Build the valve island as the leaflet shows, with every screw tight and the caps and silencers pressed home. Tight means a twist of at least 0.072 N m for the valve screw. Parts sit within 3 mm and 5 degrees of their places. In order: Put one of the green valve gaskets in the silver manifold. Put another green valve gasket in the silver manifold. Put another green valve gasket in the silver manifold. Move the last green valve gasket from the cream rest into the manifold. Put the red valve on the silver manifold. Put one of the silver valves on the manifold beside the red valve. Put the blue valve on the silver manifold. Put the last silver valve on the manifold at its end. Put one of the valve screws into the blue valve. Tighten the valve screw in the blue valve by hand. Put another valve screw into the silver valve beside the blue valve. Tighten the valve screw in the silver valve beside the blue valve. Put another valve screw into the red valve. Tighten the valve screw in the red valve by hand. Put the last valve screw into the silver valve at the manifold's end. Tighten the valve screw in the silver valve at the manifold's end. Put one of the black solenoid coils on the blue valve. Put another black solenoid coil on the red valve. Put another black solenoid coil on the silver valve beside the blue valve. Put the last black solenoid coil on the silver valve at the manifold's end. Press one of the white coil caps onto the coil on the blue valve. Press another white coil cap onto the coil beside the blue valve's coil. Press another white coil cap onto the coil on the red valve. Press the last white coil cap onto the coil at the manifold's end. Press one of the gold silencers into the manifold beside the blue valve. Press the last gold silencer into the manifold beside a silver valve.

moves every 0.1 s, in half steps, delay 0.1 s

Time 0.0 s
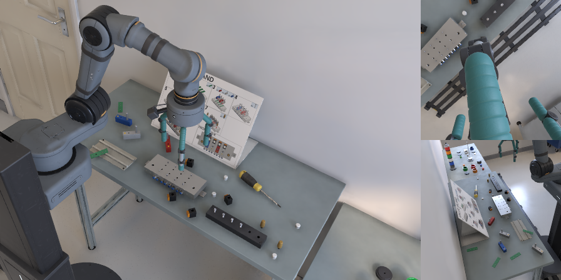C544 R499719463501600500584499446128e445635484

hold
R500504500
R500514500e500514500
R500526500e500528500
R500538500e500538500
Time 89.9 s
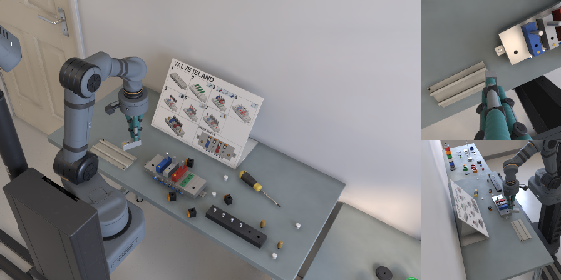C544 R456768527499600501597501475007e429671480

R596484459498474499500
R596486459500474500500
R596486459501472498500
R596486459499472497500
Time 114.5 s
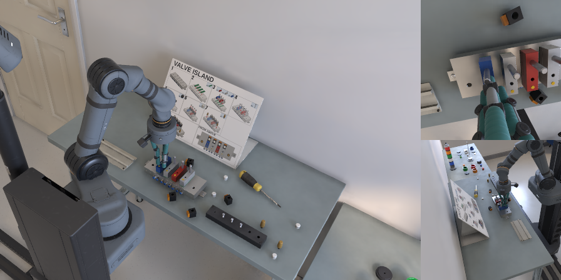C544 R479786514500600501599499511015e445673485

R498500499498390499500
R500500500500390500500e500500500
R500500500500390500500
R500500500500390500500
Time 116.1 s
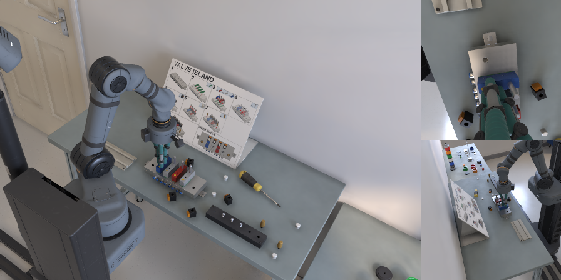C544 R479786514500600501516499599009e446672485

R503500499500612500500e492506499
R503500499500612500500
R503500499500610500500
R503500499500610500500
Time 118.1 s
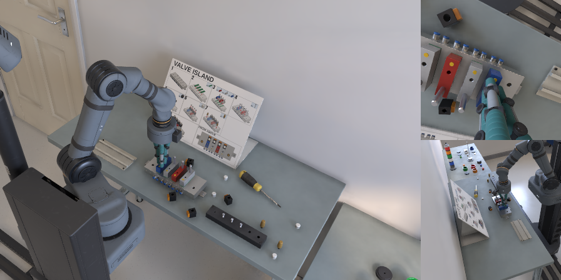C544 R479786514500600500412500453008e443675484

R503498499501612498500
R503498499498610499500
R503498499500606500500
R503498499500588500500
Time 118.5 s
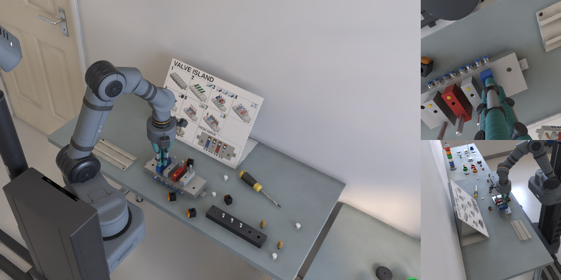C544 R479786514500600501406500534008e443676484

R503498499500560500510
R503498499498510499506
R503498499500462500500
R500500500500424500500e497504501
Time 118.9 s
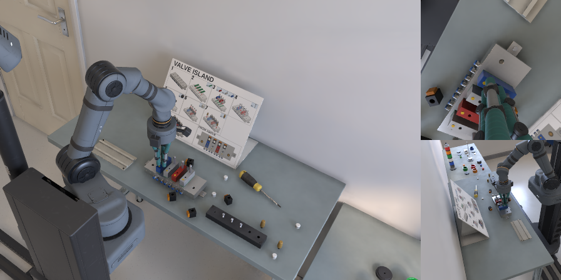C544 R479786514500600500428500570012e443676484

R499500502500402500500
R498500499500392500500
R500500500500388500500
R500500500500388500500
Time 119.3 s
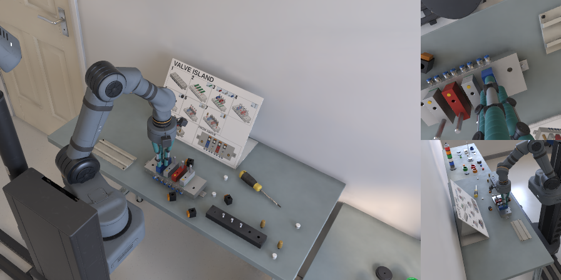C544 R479786514500600500400500510014e443676484

R500500500500390500500
R500500500500390500500
R500500500500390500500
R500500500500390500500e498502499
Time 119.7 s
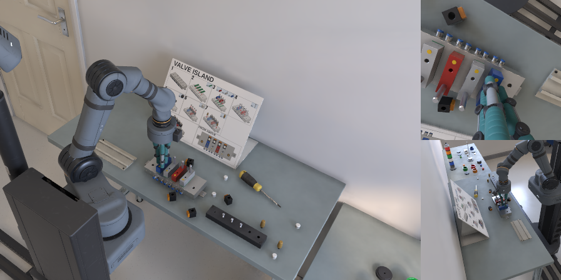C544 R479786514501600500426501432014e443675484

R500500500500390500500
R498500499500388500500
R500502500499388502500
R502500501499390502500
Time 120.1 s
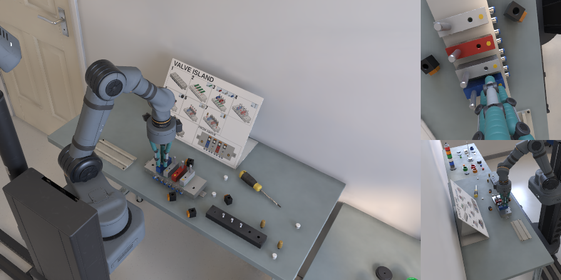C544 R479786513501600500501500400014e443675484

R500500500500390500500
R498500499500390500500
R500500500500390500500
R500500500500390500500e500502500
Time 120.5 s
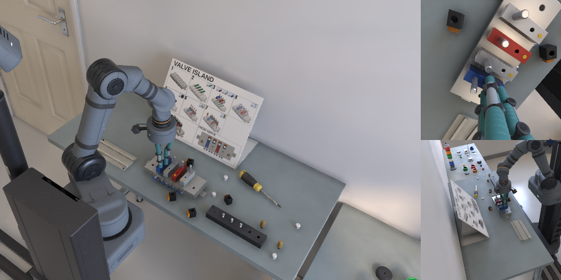C544 R479786514501600500581500441014e444674485

R500500500500390500500
R498500499500390500500
R500500500500390500500
R502500501500390500500
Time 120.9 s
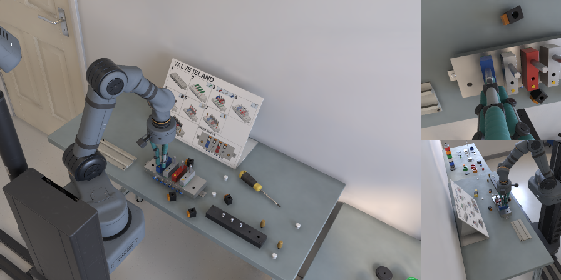C544 R479786513501600501599499510014e444674484

R500500500498390499500
R500500500498390499500
R502500501500390500500
R500500500499390502500e500502500
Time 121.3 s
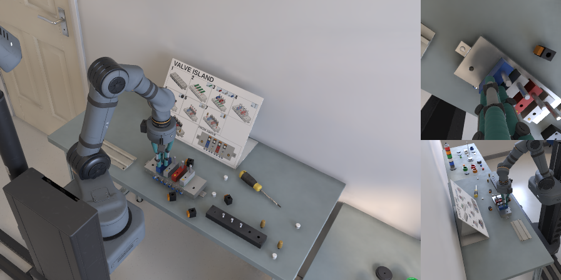C544 R479786514501600500559499581014e445673485

R500500500500392500500
R498500499500412500500
R500500500500438500500
R502500501500466500500
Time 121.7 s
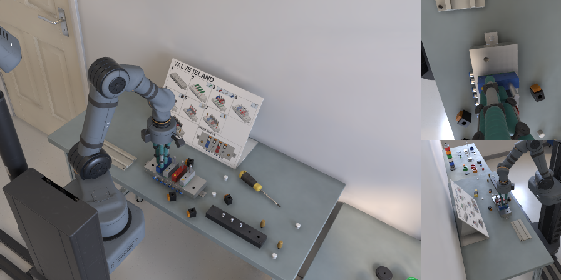C544 R479786514500600501487500599014e445673485

hold
hold
hold
R500500500500524500486
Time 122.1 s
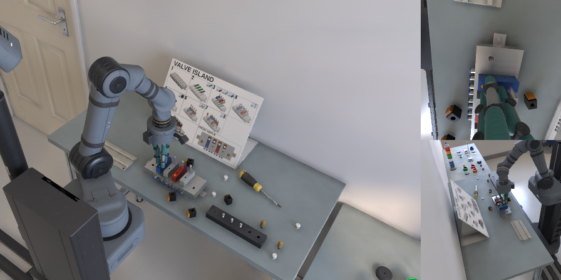C544 R479786514500600501472500596014e445673485

R500500500500550500500
R500500500500578500500
R503500499500600500500
R503500499500608500500
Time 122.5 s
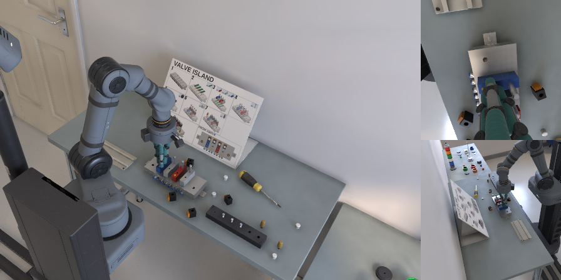C544 R479786514500600501507499600009e445673485

R503500499500610500500
R503498499500612500500
R503498499500610500500
R503498499500610500500
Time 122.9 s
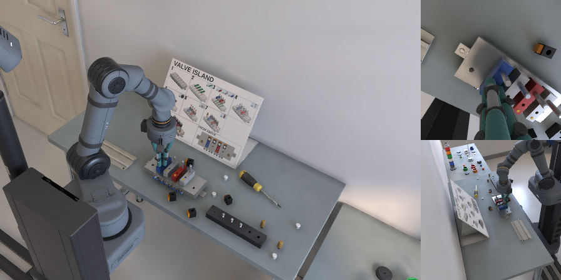C544 R479786514500600501584499554008e445673485

R503498499500610500500
R503498499500610500500
R503498499500610500500
R503498499500612500500
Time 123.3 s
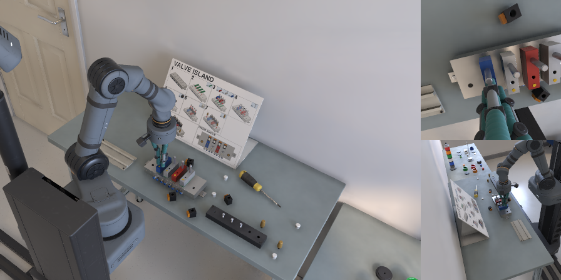C544 R479786514500600501597500475008e445674485

R503498499498612499500e494508500
R503498499498610499500
R503498499501610498500
R503498499501610498500
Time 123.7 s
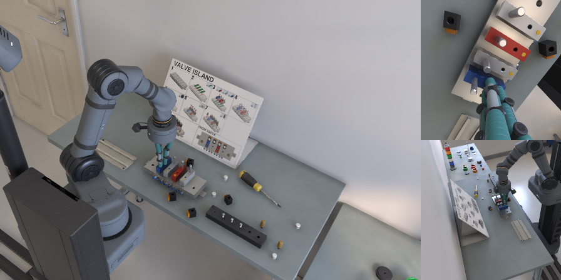C544 R479786514500600500555500416008e444675485

R503498499501610498500
R503498499498610499500
R503498499498610499500
R503498499500612500500
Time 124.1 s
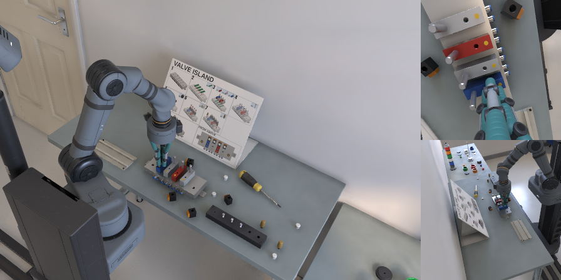C544 R479786514500600500475500403008e444675485

R503498499501610498500
R503498499499610497500
R503498499498610499500
R503498499500610500500
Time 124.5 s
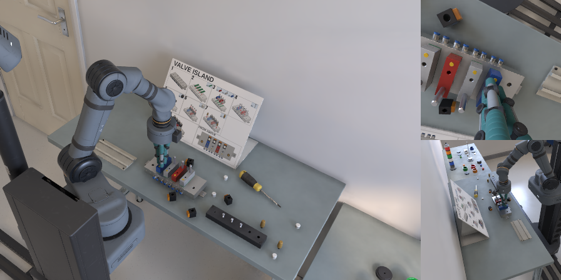C544 R479786514500600500411500454008e443675484

R503498499501610498500
R503498499501612498500e494506498
R503498499500608500500
R503498499500586500500
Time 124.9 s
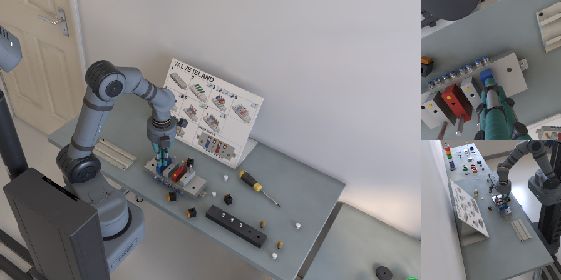C544 R479786514500600501406500535008e443676484

R503498499500558500510
R503498499500510500507
R500498500500464500500
R497500501500424500500
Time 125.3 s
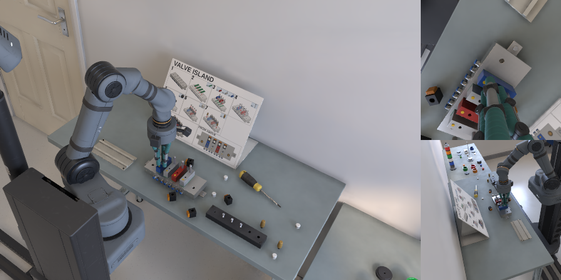C544 R479786513500600501428500570016e443676484

R499502502500400500500
R500500500500392500500
R500500500500390500500
R500500500500388500500e494504500
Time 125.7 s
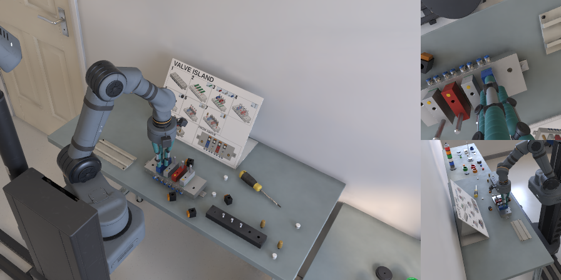C544 R479786514500600501400500499015e443675484

R500500500500390500500
R498500499500390500500
R500500500500390500500
R502500501500390500500
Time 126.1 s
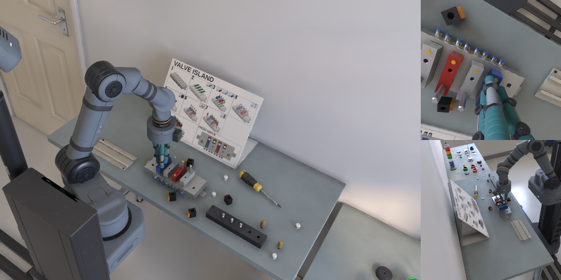C544 R479786514500600500426501432015e443676484

R500500500500388500500
R500500500500388500500
R500500500500390500500
R500500500500390500500
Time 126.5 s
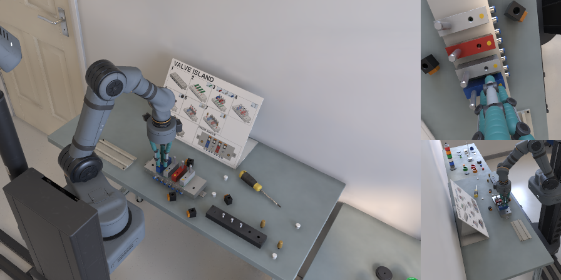C544 R479786514501600500501500400015e443675484

R500500500500390500500
R500500500499390502500
R502500501499390502500
R500500500500390500500
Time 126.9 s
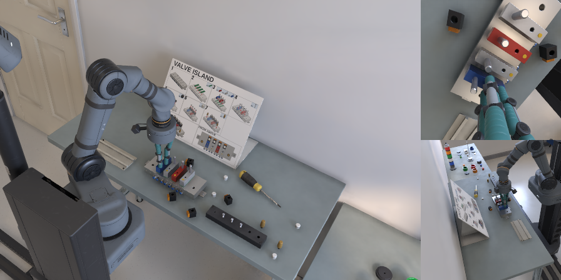C544 R479786514501600500574500433015e444674485

R500500500500388500500e498502499
R500500500500388500500
R500500500500390500500
R500500500500390500500
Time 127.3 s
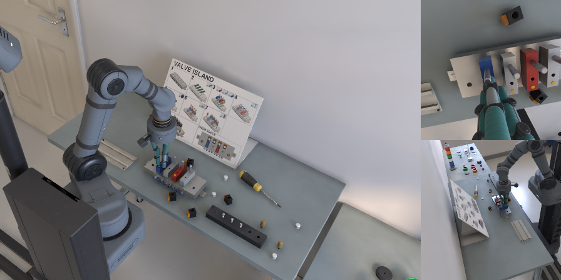C544 R479786513501600501599499510015e444674485

R500500500500390500500
R498500499500390500500
R500500500500388500500
R502500501498388499500
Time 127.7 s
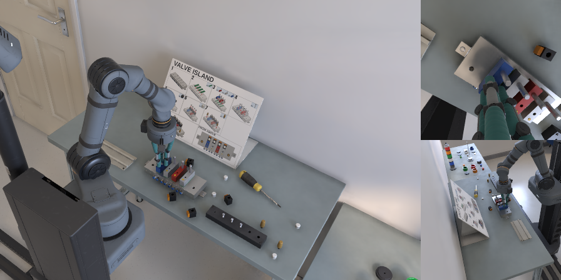C544 R479786514500600501560499580015e445673485

R502500501498394499500
R500500500500414500500e499502502
R498500499500438500500
R498500499500466500500
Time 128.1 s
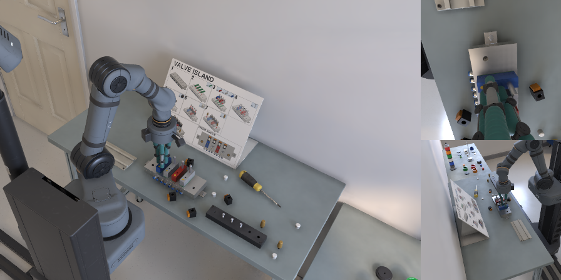C544 R479786514501600500487500599015e445673485

R500500500500488500500
hold
R500500500
R500500500500504500485
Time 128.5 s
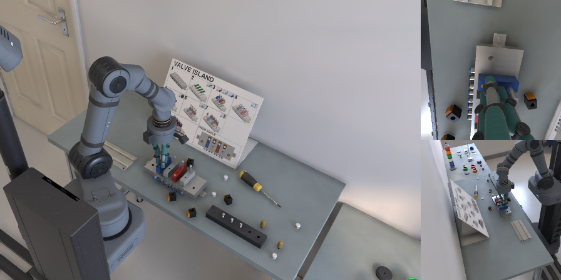C544 R479786514500600500472500596015e445673485

R502500501500522500500
R500500500500546500500
R503500499500572500500
R503500499500592500500
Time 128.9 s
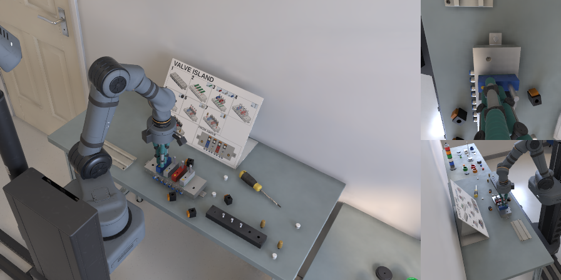C544 R479786514500600500489500599008e445673485

R503500499500600500500
R503500499500604500500
R503500499500604500500
R503500499500604500500
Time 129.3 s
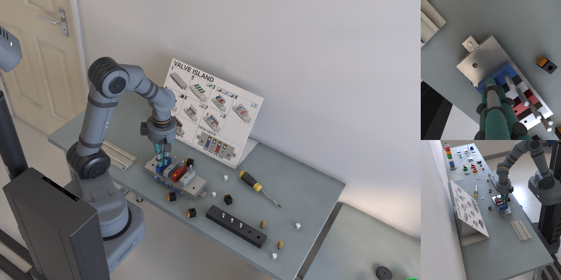C544 R479786514500600501558500582007e445673485

R503500499500602500500
R503500499500602500500
R503500499500602500500
R503500499500604500500
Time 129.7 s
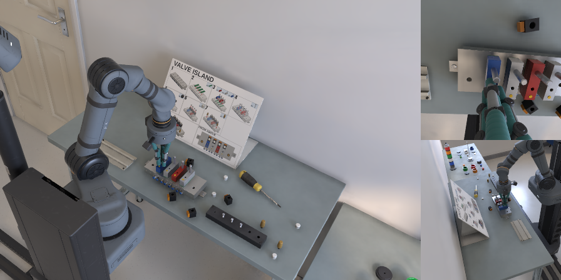C544 R479786514500600501600500508007e445673485

R503498499500604500500e494508498
R503498499500602500500
R503498499498602499500
R503498499498604499500
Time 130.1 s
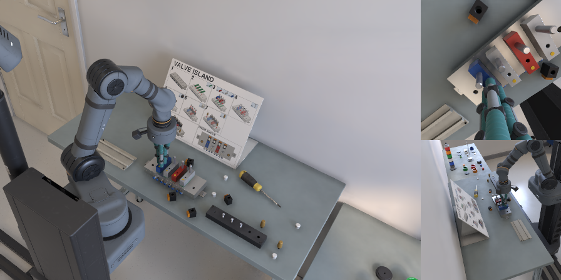C544 R479786514500600501583500444007e444674485

R503498499501604498500
R503498499501602498500
R503498499501602498500
R503498499500604500500
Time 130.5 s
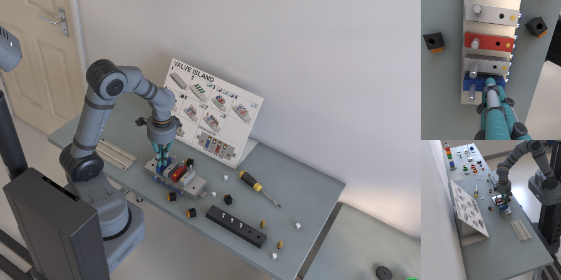C544 R479786514500600501520500402007e444675485

R503498499500604500500
R503498499500600500500
R500500500500468500500
hold
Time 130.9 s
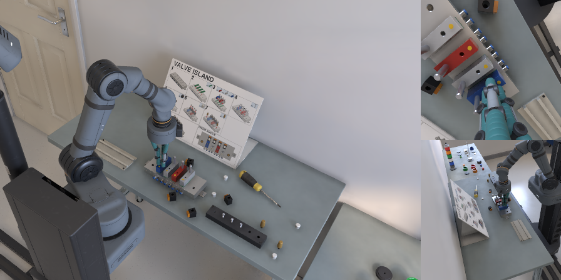C544 R479786514500600501446500416007e444675484

hold
hold
hold
R501500498500538500500
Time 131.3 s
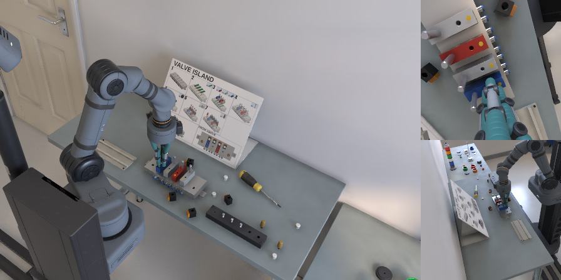C544 R479786514500600500476500403007e444675485

R500500500500576500500
R500500500500590500500
R500500500500590500500
R500500500500590500500
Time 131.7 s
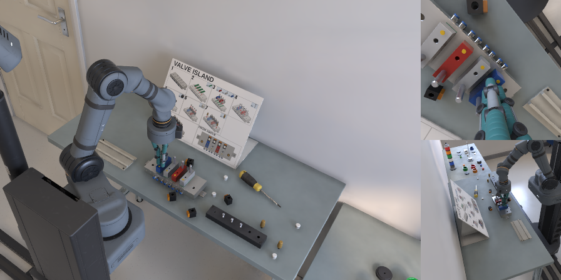C544 R479786514500600501436500423007e444675484

R500500500498590499500
R500500500498590499500
R500500500500584500500
R500500500500554500500
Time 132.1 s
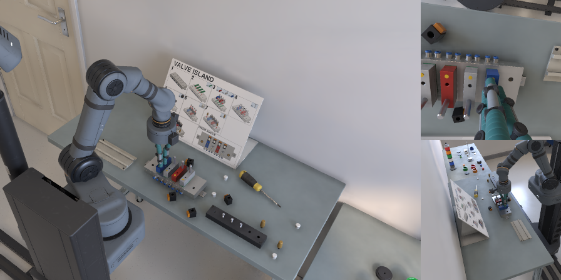C544 R479786514500600500402500480008e443675484

hold
hold
hold
R500500500500500500510
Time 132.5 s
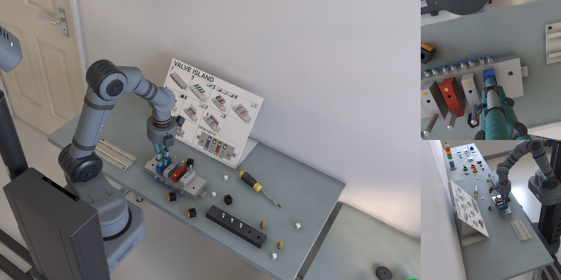C544 R479786514500600500400500503007e443675484

R500500500500500500509
hold
hold
hold
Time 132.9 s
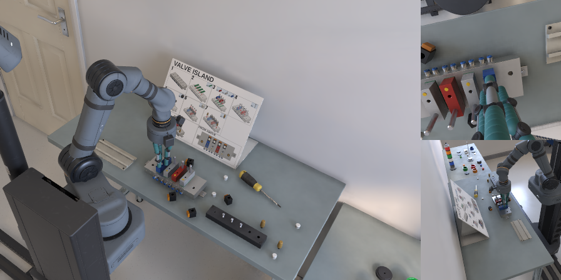C544 R479786514500600500400500503016e443675484

hold
R506482496500498500500
R513466488500492500504
R539466468500472500500
R565476446500450500500
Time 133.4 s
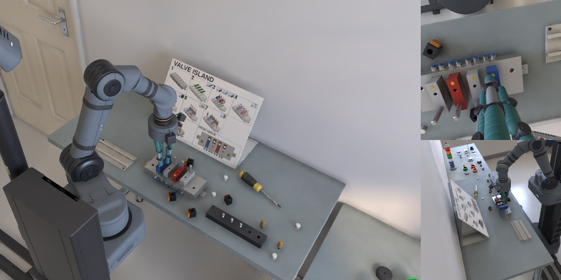C544 R481781512500600500400500498019e442674483

R580488435501432503500
R586498431499422502500e552506489
R587502429500420500500e555514486
R585502429501420498500e558512485
